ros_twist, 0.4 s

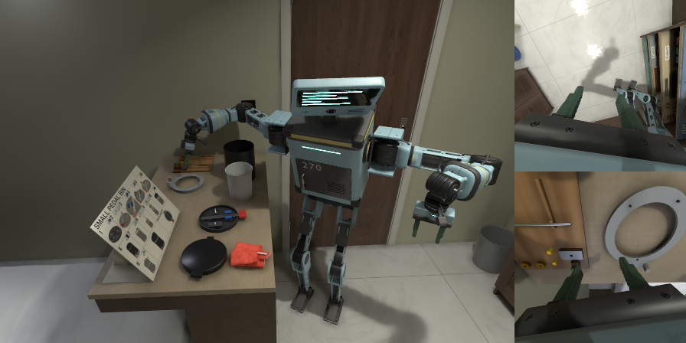R 177 -774 995, 17 -27 -95, 74 67 -6, 67. L 340 450 1041, 0 -1 -100, -1 -100 1, 60. Base. Camera 1295 359 1773, -75 -44 -50, -49 87 -5

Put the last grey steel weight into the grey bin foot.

right_twist: {linear: {x: -0.108, y: -0.144, z: -0.087}, angular: {x: -0.01, y: -0.20, z: -0.47}}
right_gripper: {position: 0.067}
left_twist: {linear: {x: 0.000, y: 0.000, z: 0.000}, angular: {x: 0.00, y: 0.00, z: 0.00}}
left_gripper: {position: 0.060}
cmd_vel: {linear: {x: 0.000, y: 0.000}, angular: {z: 0.000}}
